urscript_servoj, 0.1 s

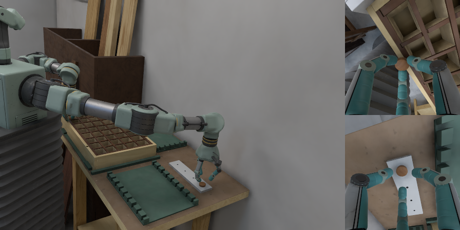R joints 72 82 -78 48 -119 101 8, 329 -760 52, 0 0 -100, -27 96 0, 42, tips 0 -29 147, 25 14 147, -25 14 146. L joints 87 12 -88 119 -131 118 37, 358 3 94, 0 7 -100, 87 -49 -3, 22, tips 0 18 146, 17 -10 146, -17 -10 146. Torso joints 382. Base. Camera -691 -1046 715, 85 38 -37, 44 -89 11
servoj([1.2507, 1.4372, -1.3642, 0.8348, -2.0682, 1.7558, 0.1454]) # right
rq_move(180) # right
set_thumb([0.000, -0.029, 0.147]) # right
set_index([0.025, 0.014, 0.147]) # right
set_middle([-0.025, 0.014, 0.146]) # right
servoj([1.5172, 0.2160, -1.5427, 2.0708, -2.2886, 2.0617, 0.6462]) # left
rq_move(216) # left
set_thumb([0.000, 0.018, 0.146]) # left
set_index([0.017, -0.010, 0.146]) # left
set_middle([-0.017, -0.010, 0.146]) # left
set_torso([0.382])
set_base([0.000, 0.000, 0.0000])

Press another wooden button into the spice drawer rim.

set_index([0.025, 0.015, 0.147]) # right
set_middle([-0.025, 0.014, 0.147]) # right
servoj([1.5145, 0.2168, -1.5454, 2.0688, -2.2905, 2.0589, 0.6447]) # left
rq_move(241) # left
set_thumb([0.000, 0.007, 0.141]) # left
set_index([0.001, -0.001, 0.137]) # left
set_middle([0.000, -0.001, 0.138]) # left
set_base([0.000, 0.000, 0.0002])
